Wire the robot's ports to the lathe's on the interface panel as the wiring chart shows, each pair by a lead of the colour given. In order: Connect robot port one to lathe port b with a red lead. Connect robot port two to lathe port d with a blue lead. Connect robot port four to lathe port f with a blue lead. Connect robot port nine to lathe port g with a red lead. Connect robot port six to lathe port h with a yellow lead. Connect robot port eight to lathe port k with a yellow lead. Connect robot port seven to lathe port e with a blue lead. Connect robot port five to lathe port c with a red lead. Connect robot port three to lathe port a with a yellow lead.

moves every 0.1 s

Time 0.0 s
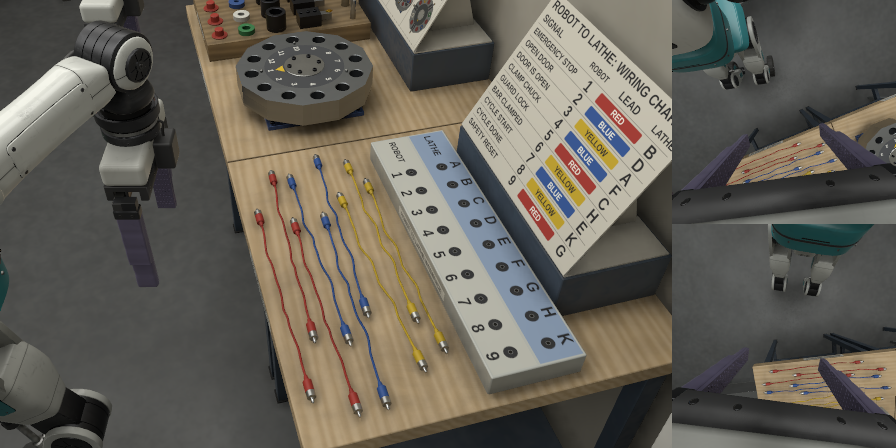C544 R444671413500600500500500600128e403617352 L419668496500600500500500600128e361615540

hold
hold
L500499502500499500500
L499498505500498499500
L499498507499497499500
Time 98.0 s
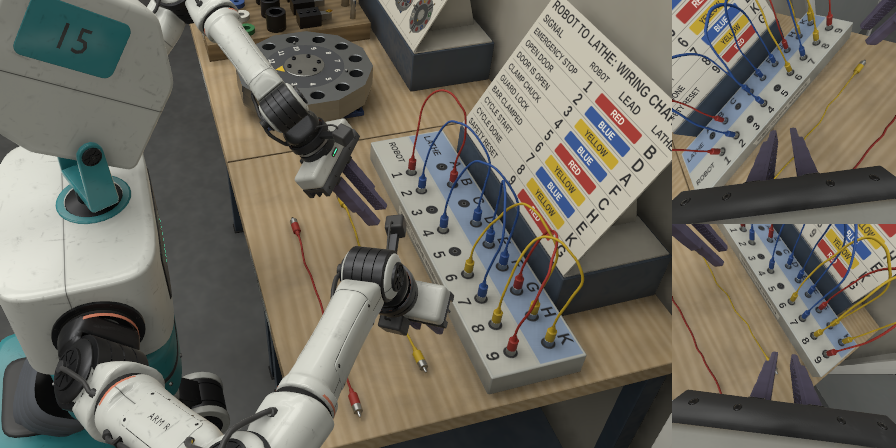C544 R535724422536586536589480460023e478666329 L518724483555583499459526413024e436649541

R484503488484492504500 L479503509510510514500
R485503488485492504500e502485513 L479503509510509513500
R485503488485493504500 L479504508510509513500
R485503488485493504500 L480503509510510513500
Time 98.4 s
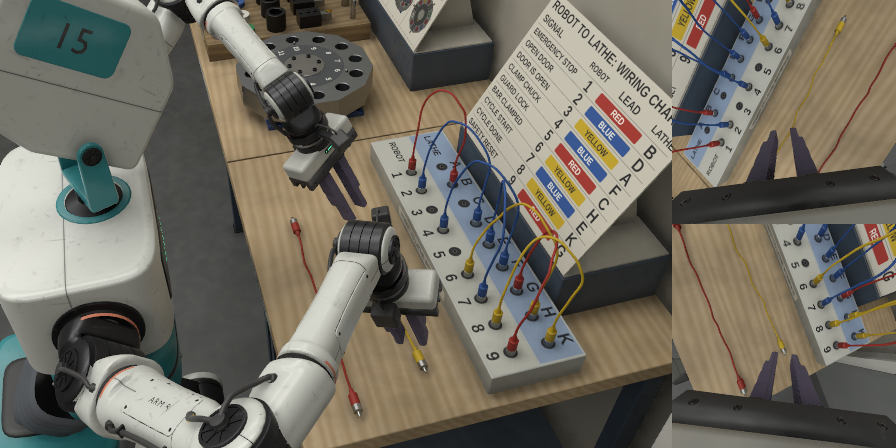C544 R528725416527594519595478476023e479660335 L508725487537593505441528424024e437649540

R485504489485492505500 L480504509510510513500
R485504489484492505500 L480504509510509513500
R485504489484492504500 L480504509510509513500
R485504489485492504500 L480505509510510513500
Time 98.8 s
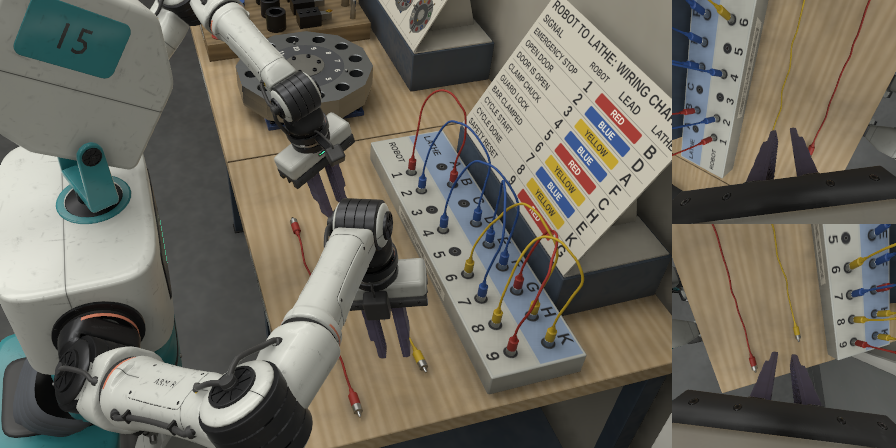C544 R521727411520598499598480493023e482655342 L499727491520597515425525438024e439649538

R485505489485493504500 L480505509510510513500
R485506489485493504500 L481505509510509513500e507497487
R485507490485492504500 L481507509510509513500
R486508490485492504500e505491523 L482507508510510513500
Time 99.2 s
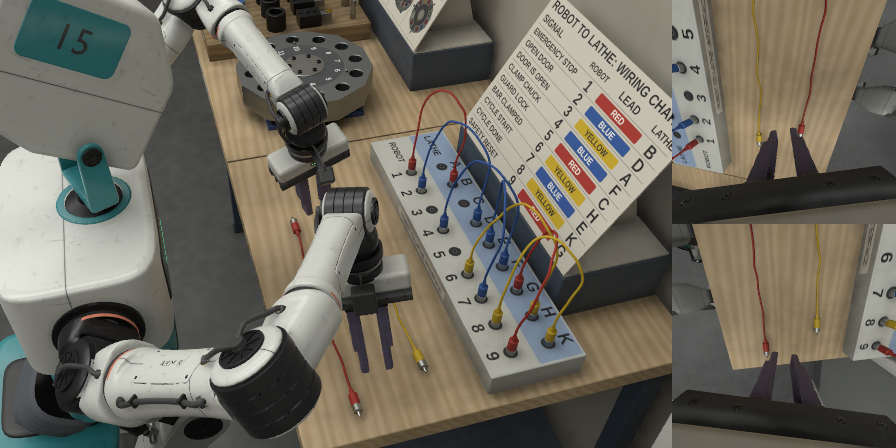C544 R514729406515596478599486509023e484652350 L491729494504596528413517454024e443648533

R487509491485493504500 L483509508510510513500
R488511492485493504500 L484511507510509512500
R490513493486493504500 L486513505509508511500
R492513495489494503500 L490513504507507509500
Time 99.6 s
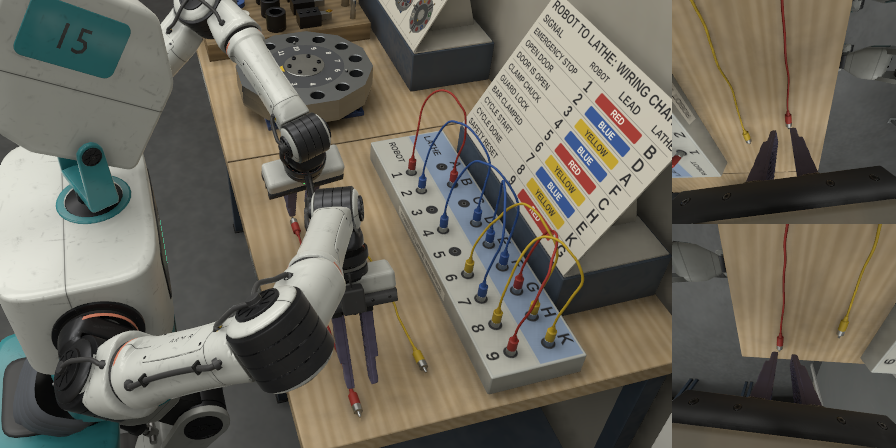C544 R509734403513590458597496522023e487650361 L484734497491590542405506469024e448650527

R495513497493496502500 L494513503505505507500
R498512498495498501500 L497512502503503504500
R499507499 L499507501502501502500
hold
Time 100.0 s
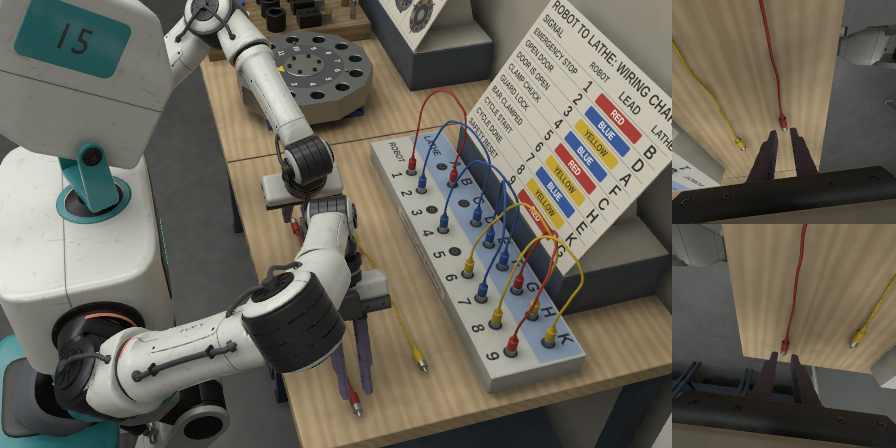C544 R508739402513586451596500526023e489651366 L482739499487587548403500474024e452652524

L500500499
hold
hold
hold
R500505500 L500505500
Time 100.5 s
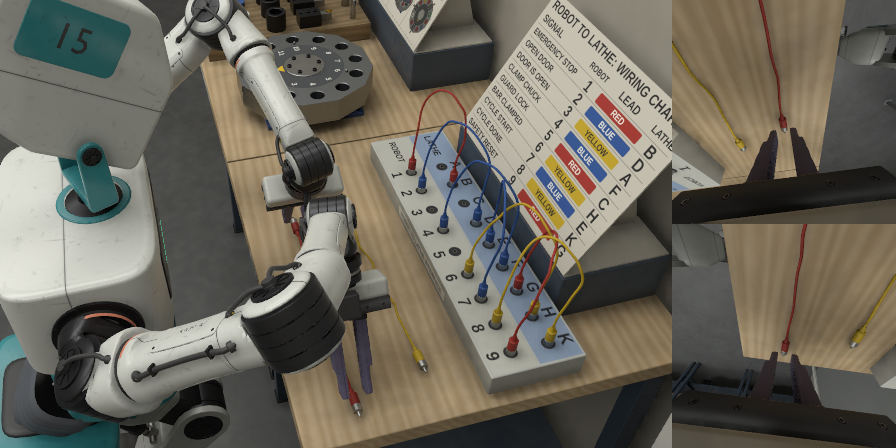C544 R508739402513586452597500526023e489651366 L482739498487587548403500474024e452652524

R500511500500500501500 L500510500
R501514500 L500513500
R501513500 L499513500
R500510500 L499510500
